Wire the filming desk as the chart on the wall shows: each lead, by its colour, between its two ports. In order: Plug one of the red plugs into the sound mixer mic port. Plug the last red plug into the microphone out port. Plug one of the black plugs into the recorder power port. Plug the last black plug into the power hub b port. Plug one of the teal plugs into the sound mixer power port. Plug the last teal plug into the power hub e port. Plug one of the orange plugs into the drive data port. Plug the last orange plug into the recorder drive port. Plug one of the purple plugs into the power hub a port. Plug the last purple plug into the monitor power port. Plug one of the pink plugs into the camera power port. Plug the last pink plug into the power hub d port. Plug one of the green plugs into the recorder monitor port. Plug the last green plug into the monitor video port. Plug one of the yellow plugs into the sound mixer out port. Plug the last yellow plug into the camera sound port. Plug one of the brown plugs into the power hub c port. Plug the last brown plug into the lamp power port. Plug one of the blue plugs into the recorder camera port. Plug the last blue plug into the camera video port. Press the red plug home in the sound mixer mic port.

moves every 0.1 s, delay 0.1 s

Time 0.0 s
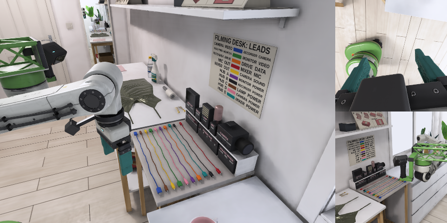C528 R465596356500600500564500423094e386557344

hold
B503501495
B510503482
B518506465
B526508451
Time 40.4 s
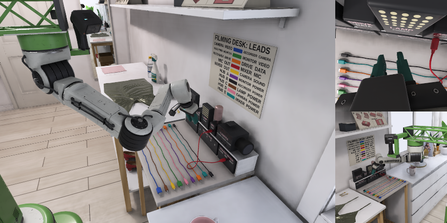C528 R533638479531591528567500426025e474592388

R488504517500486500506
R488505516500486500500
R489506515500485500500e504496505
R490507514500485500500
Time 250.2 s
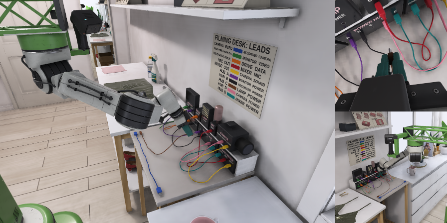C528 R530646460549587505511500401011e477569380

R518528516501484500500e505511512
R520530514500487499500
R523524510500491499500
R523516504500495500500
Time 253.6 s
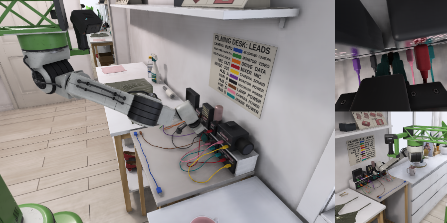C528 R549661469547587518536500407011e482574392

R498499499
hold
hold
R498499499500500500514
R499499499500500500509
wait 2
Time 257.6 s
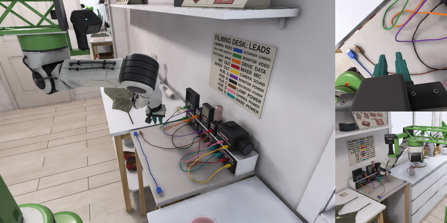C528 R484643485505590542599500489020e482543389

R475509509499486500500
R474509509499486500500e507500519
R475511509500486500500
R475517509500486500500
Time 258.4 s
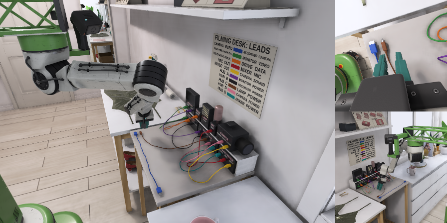C528 R463658493488591540596500529020e487555403

R492513504500496500500e500520501
R497506502500498500500
hold
hold
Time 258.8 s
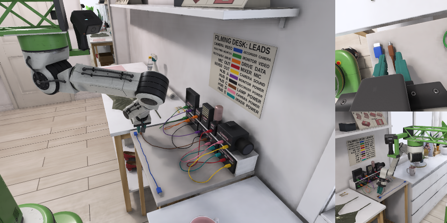C528 R460663494486591540594500534020e487561404

hold
R499501501e499506498
R499504503500499500500
R499507505e499514500
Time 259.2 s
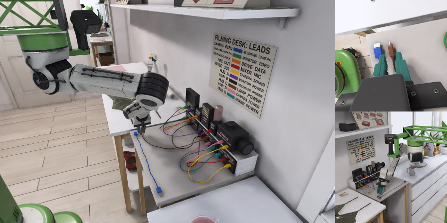C528 R460664495485591540594500535020e487562404

R499510505500499500500
R499511505500499500500
R499510504
R498508503
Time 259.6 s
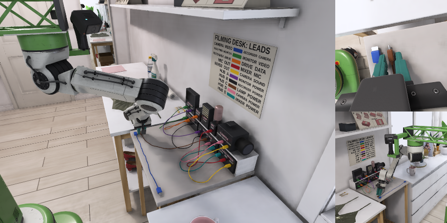C528 R460668497485591539593500536020e487568405

R499505501
hold
R500500500
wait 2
R500500500500500500480
hold
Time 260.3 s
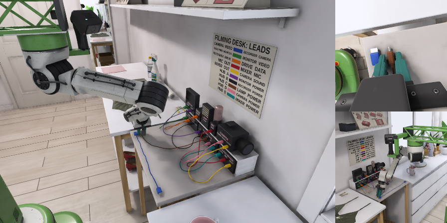C528 R459670497485591539593500536020e487569405

hold
hold
hold
hold
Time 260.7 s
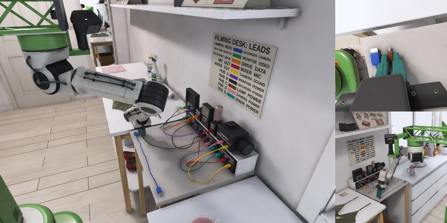C528 R459670497485591539593500536011e487569405

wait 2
R501494500500501500500
R503487500500502500500
R507479499500505500500
R511474498500508500500
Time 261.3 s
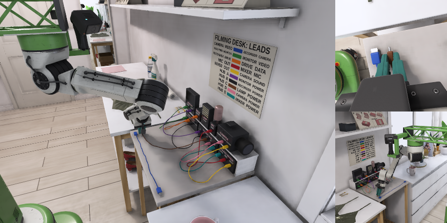C528 R461665497486591540595500532011e487566404

R516471496500510500500
R522471494500512500500
R527472492500514500500
R530473491500516500500
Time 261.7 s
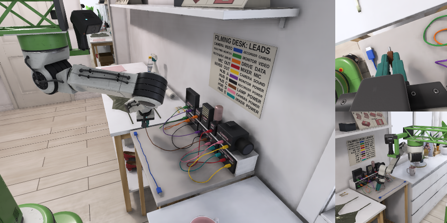C528 R470653495494591542599500515011e485557397

R531476489500516500500
R531480488500516500500
R530484488500516500500
R529487490500516500500
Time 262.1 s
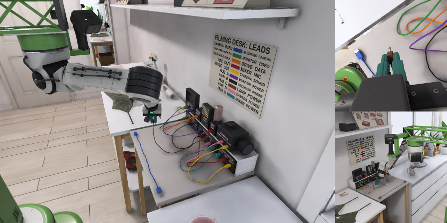C528 R483644490503591542600500491011e482551389

R527490490500516500500
R525492490500515500500
R524492491500515499500e496499491
R524492491500515499500
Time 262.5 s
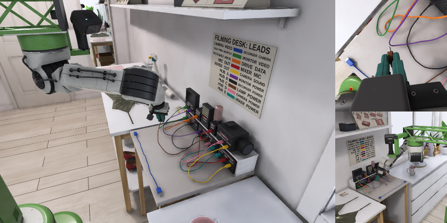C528 R494640485513591540595500469011e480550384

R523493490500515500500
R522494489500515500500
R521496490500515500500
R521496491500515500500
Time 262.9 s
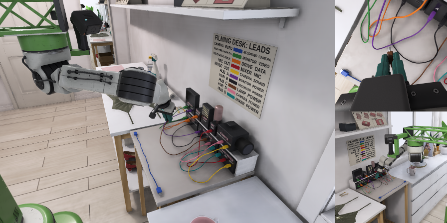C528 R504637481522591536586500448011e479551381

R522497491500515500500
R523497492500515499500e500503500
R523498493500515499500
R522499493500515500500
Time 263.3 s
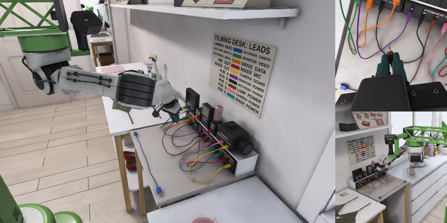C528 R514636477530591530572500430011e478553381

R521501494500515500500
R522502495500516500500
R523504495500516500500e505506508
R523505496500515500500
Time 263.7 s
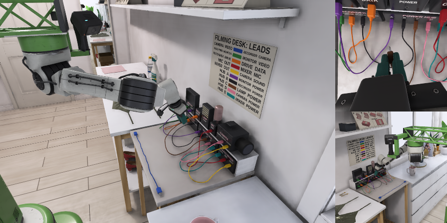C528 R523638475535591523554501416011e480556383

R525506499500514499500
R527508503500512499500
R529508505500509500500
R527508507500506500500e508505520
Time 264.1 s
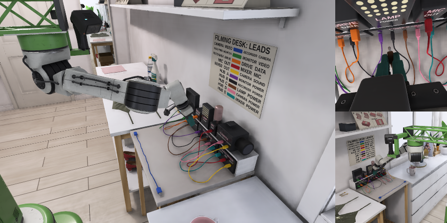C528 R535641475539591516538500407011e483561389

R521505506
R513502504
R506500502
hold
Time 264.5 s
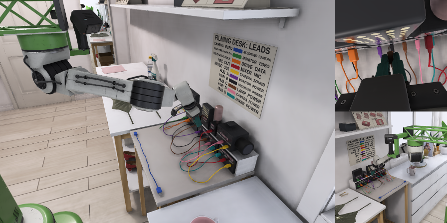C528 R541643477539591515536500407011e484562394

hold
hold
R501498500
hold
R501498500
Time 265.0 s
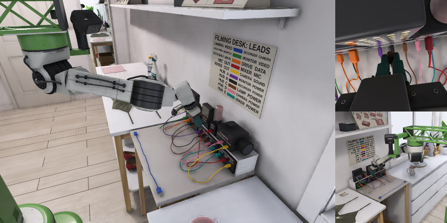C528 R542642477540591515536500407011e484561394

R501499501
hold
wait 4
R501500500
hold
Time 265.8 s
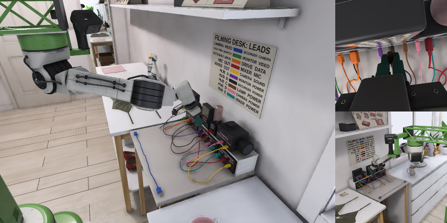C528 R542642477540591515536500407011e485561394

hold
R501499500
R502499501
R503500501
